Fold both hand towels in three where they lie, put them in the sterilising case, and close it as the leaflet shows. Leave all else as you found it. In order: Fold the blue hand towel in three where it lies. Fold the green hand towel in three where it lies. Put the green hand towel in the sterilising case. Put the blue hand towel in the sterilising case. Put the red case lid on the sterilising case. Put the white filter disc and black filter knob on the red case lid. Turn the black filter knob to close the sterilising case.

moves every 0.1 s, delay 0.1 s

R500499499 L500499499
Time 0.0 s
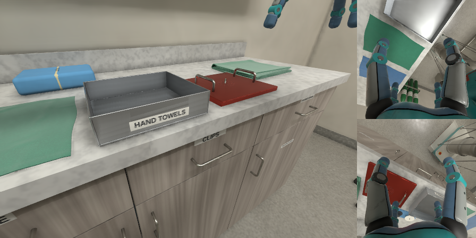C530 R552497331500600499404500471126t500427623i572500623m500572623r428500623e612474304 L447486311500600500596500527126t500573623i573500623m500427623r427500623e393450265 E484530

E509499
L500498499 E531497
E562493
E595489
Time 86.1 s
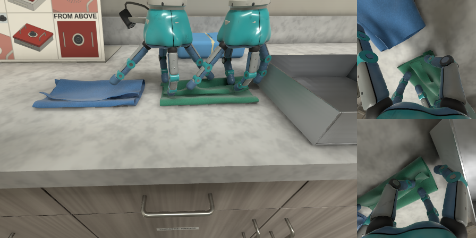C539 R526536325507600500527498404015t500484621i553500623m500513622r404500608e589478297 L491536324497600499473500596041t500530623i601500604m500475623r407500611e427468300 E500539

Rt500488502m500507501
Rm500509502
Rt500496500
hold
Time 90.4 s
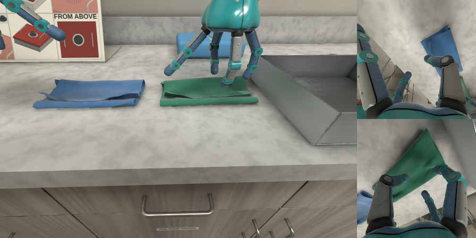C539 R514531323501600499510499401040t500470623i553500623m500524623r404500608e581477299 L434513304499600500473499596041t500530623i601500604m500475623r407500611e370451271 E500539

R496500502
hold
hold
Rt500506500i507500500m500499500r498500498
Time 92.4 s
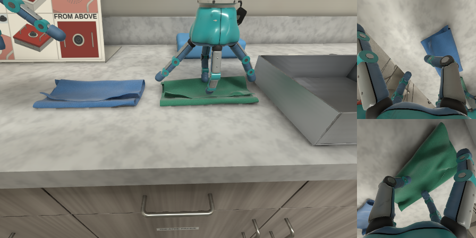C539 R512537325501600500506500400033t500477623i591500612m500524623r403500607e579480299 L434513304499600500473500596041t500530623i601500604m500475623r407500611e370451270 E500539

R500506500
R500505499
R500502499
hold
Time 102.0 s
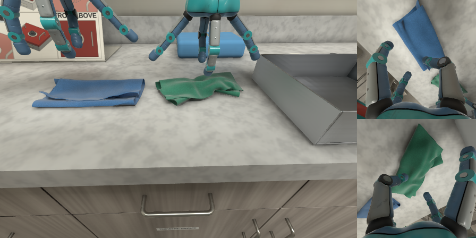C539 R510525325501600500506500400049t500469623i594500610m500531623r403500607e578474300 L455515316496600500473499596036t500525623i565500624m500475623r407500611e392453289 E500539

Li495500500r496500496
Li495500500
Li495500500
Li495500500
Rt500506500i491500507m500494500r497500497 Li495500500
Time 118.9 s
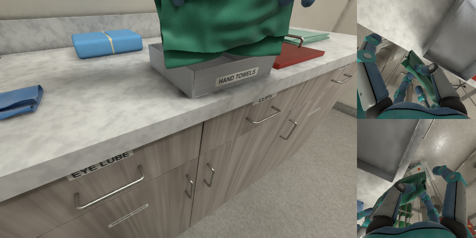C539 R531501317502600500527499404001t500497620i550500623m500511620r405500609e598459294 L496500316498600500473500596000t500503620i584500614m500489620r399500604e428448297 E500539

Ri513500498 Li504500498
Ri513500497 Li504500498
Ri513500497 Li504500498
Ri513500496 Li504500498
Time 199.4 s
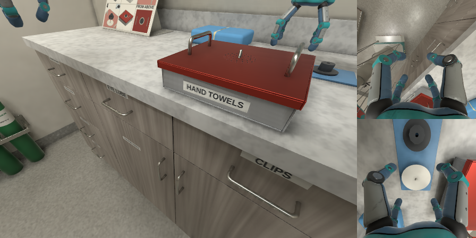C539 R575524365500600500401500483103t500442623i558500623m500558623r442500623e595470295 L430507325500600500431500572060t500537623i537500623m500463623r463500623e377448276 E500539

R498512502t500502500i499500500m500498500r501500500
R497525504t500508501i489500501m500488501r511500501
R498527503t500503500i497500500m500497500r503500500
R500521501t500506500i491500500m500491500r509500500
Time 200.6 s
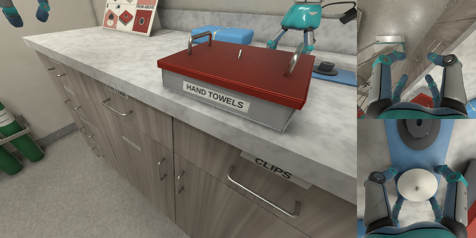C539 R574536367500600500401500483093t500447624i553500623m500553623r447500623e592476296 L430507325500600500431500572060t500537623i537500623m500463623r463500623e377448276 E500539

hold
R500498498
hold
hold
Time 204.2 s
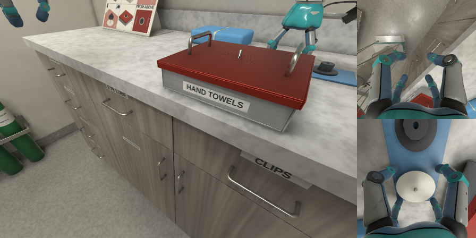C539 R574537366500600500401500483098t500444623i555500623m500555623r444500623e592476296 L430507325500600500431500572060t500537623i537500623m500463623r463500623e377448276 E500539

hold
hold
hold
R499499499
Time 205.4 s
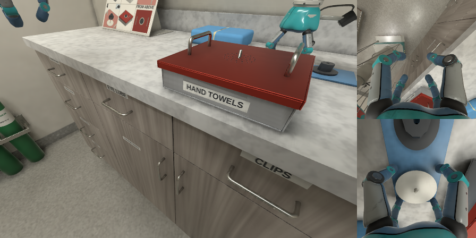C539 R574537367500600500401500483098t500444623i556500623m500556623r444500623e591477296 L430507325500600500431500572060t500537623i537500623m500463623r463500623e377448276 E500539

R500500499m500500501
Ri500500501
Rt500511500i490500500m500491500r509500500
Ri487500500m500487500r511500500
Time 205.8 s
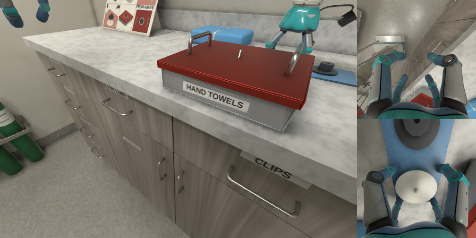C539 R574537367500600500401500483098t500444623i556500623m500555623r445500623e591477296 L430507325500600500431500572060t500537623i537500623m500463623r463500623e377448276 E500539

Ri487500500
Ri496500501m500494501
Ri503499500m499501500r505500500
Ri507498500m498503500
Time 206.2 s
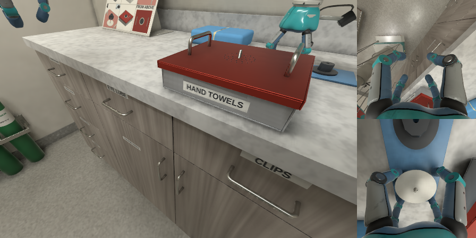C539 R574537367500600500401500483078t500455623i546500623m500546623r455500623e591477296 L430507325500600500431500572060t500537623i537500623m500463623r463500623e377448276 E500539

Ri509497500m496503500r501500500
Ri507496500m495502500r499500500
hold
Ri502500500m500499500r498500500
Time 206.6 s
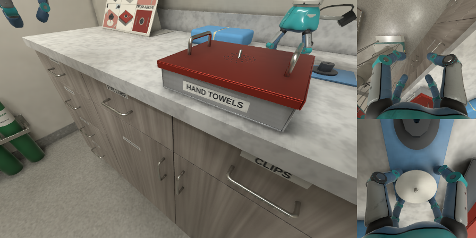C539 R574537367500600500401500483079t500455623i553500623m500547623r456500623e591477296 L430507325500600500431500572060t500537623i537500623m500463623r463500623e377448276 E500539

Ri496500500m500496500r497500500
Ri493500500m500494500
Ri492500500m501492499r497500500
Ri493500501m501493500r498500501
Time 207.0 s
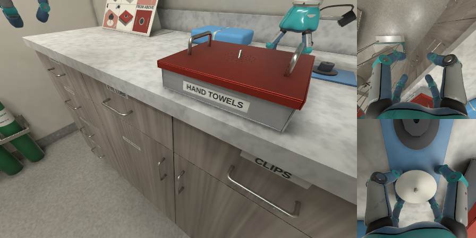C539 R574537367500600500401500483076t500455623i551500623m500545623r455500623e591477296 L430507325500600500431500572060t500537623i537500623m500463623r463500623e377448276 E500539

R501499500i496500500r499500501
hold
Ri497500499r502500499
R501499499i497500500r503500499
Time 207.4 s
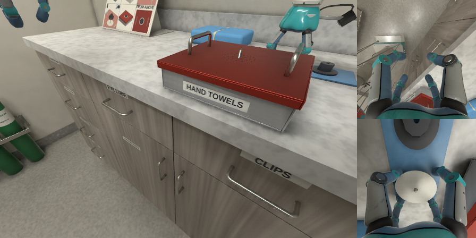C539 R574537367500600500401500483071t500455623i546500623m500539623r455500624e591477296 L430507325500600500431500572060t500537623i537500623m500463623r463500623e377448276 E500539

Rr503500499
Ri497500500r501500500
Rr499500500
Ri495500499
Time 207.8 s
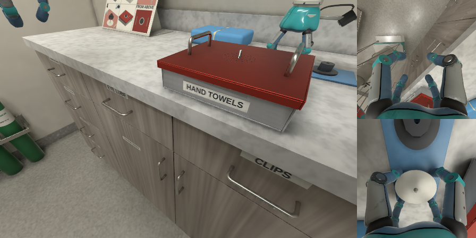C539 R574537367500600500401500483071t500455623i544500623m500539623r457500623e591477296 L430507325500600500431500572060t500537623i537500623m500463623r463500623e377448276 E500539

Ri496500500
hold
hold
hold
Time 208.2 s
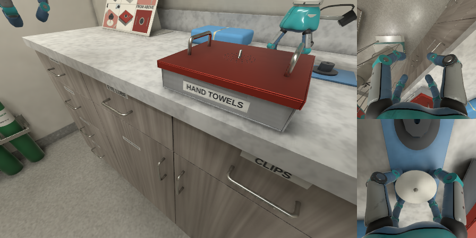C539 R574537367500600500401500483071t500455623i540500623m500539623r456500623e591477296 L430507325500600500431500572060t500537623i537500623m500463623r463500623e377448276 E500539

hold
R500498499
R500497499
R500496499
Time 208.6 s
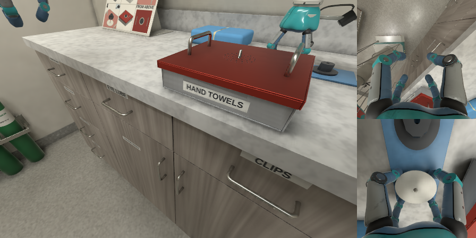C539 R574537367500600500401500483071t500455623i540500623m500539623r456500623e591476296 L430507325500600500431500572060t500537623i537500623m500463623r463500623e377448276 E500539

R500495499
R500495499
R500495499
hold
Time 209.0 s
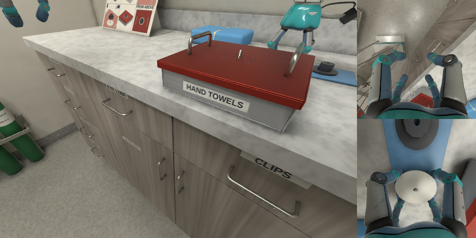C539 R574536367500600500401500483071t500455623i540500623m500539623r456500623e592476296 L430507325500600500431500572060t500537623i537500623m500463623r463500623e377448276 E500539

hold
hold
R500495499
R500491499
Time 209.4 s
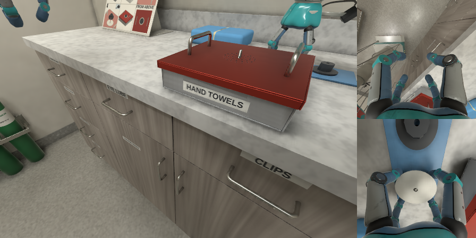C539 R574534366500600500401500483071t500455623i540500623m500539623r456500623e592475296 L430507325500600499431500572060t500537623i537500623m500463623r463500623e377448276 E500539

R499486499
R499482499
R498478499
R496477499
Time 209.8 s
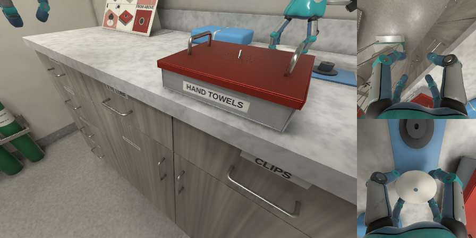C539 R573528367500600500401500483071t500455623i540500623m500539623r456500623e593472296 L430507325500600500431500572060t500537623i537500623m500463623r463500623e377448276 E500539

R493476499
R490476498
R484478495
R478482493
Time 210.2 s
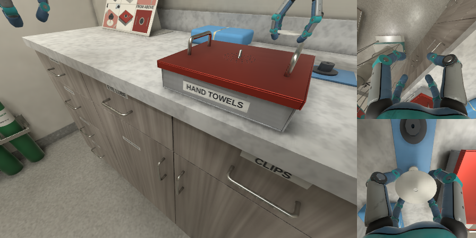C539 R569519366500600500401500483071t500455623i540500623m500539623r456500623e592467297 L430507325500600499431500572060t500537623i537500623m500463623r463500623e377448276 E500539

R473487490
R470491488
R469494484
R469496481
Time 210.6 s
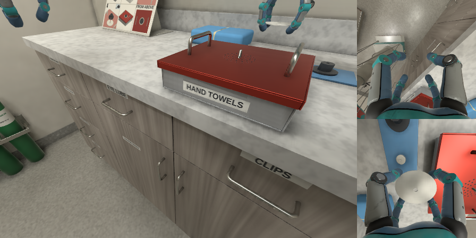C539 R556515361500600500401500483071t500455623i540500623m500539623r456500623e591465297 L430507325500600499431500572060t500537623i537500623m500463623r463500623e377448276 E500539

R470497478
R472498477
R475499476
R477499475
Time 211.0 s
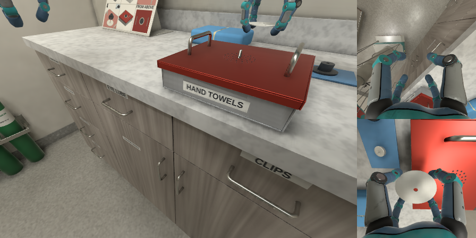C539 R542514350500600500401500483071t500455623i540500623m500539623r456500623e591465297 L430507325500600499431500572060t500537623i537500623m500463623r463500623e377448276 E500539

R478499475
R479500476
R482501478
R485501480
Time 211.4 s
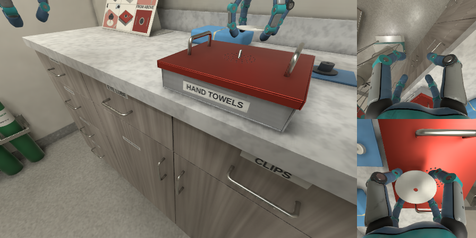C539 R534515340500600500401500483071t500455623i540500623m500539623r456500623e592466297 L430507325500600499431500572060t500537623i537500623m500463623r463500623e377448276 E500539

R488501483
R490502486
R493504490
R495504493
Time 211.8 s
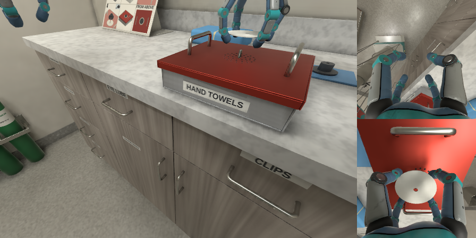C539 R530517335500600500401500483071t500455623i540500623m500539623r456500623e592467297 L430507325500600500431500572060t500537623i537500623m500463623r463500623e377448276 E500539

R498503496
R499503498
hold
hold
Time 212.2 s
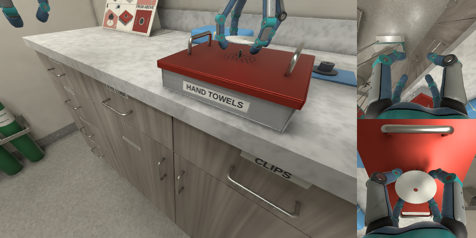C539 R530519334500600500401500483071t500455623i540500623m500539623r456500623e591468297 L430507325500600499431500572060t500537623i537500623m500463623r463500623e377448276 E500539

hold
R499502499
R497505499
R498507499
R500506499
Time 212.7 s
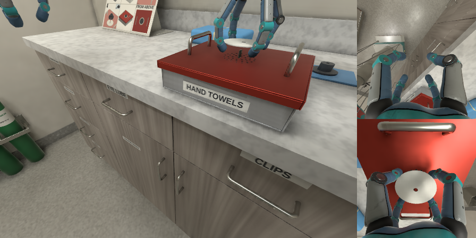C539 R529521334500600500401500483071t500455623i540500623m500539623r456500623e591469297 L430507325500600500431500572060t500537623i537500623m500463623r463500623e377448276 E500539

hold
R500499499
hold
hold
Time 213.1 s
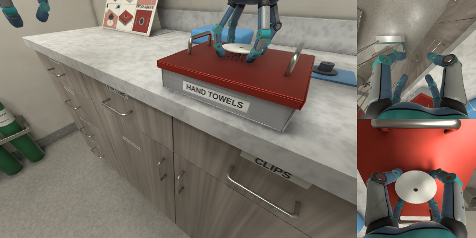C539 R529522334500600500401500483071t500455623i540500623m500539623r456500623e591470297 L430507325500600500431500572060t500537623i537500623m500463623r463500623e377448276 E500539

R500499499
R500499499
R499499499
hold
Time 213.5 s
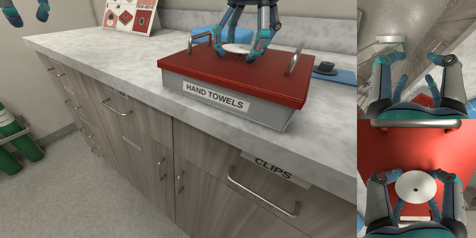C539 R529522334500600500401500483071t500455623i540500623m500539623r456500623e591470297 L430507325500600499431500572060t500537623i537500623m500463623r463500623e377448276 E500539

hold
hold
Rt500499500i505500500m500506500r498500500
hold
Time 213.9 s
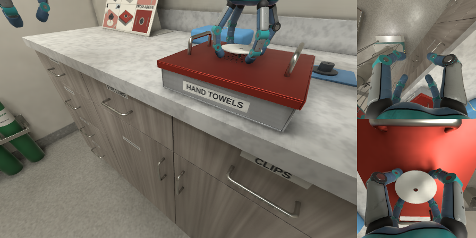C539 R529522334500600500401500483071t500455623i540500623m500540623r456500623e591470297 L430507325500600500431500572060t500537623i537500623m500463623r463500623e377448276 E500539

Rm500505500
hold
hold
hold
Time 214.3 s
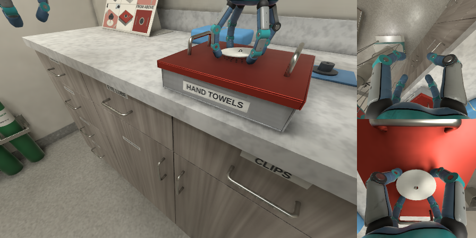C539 R529522334500600500401500483077t500454623i544500623m500544623r454500623e591470297 L430507325500600500431500572060t500537623i537500623m500463623r463500623e377448276 E500539

hold
hold
hold
R501489500
